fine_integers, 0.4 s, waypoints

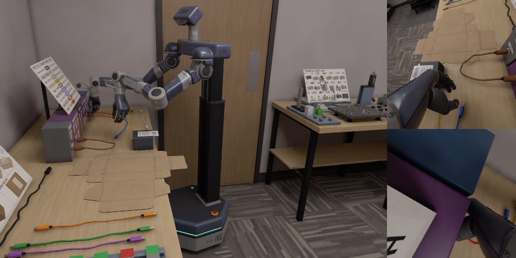R 630 -376 59, 28 36 -89, -22 -88 -43, 7, tips 14 35 124, 23 57 125, 4 57 124, -10 43 56, -22 42 51. L 539 47 144, 28 -27 -92, 22 -92 34, 23, tips 15 -27 125, 24 -65 125, 6 -66 126, -10 -40 66, -22 -39 59. Base. Camera 833 1633 667, -42 -84 -35, -90 44 2
63027,-37562,5928,-26805,3834,-3289,712,1390,3480,12435,2343,5671,12504,353,5713,12391,-1026,4311,5623,-2183,4163,5061,53913,4710,14427,27789,3808,3550,2333,1485,-2740,12471,2351,-6549,12543,593,-6597,12556,-992,-4032,6570,-2167,-3886,5943,0,0,0

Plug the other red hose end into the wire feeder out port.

62986,-37412,5819,-26798,3842,-3237,1583,1328,2981,12462,2223,6177,12543,267,6204,12437,-1059,4258,5590,-2145,4162,5054,53894,4784,14430,27760,3832,3513,2393,1500,-2748,12472,2283,-6630,12544,595,-6590,12559,-996,-4023,6571,-2078,-3951,5998,-24,1,-6
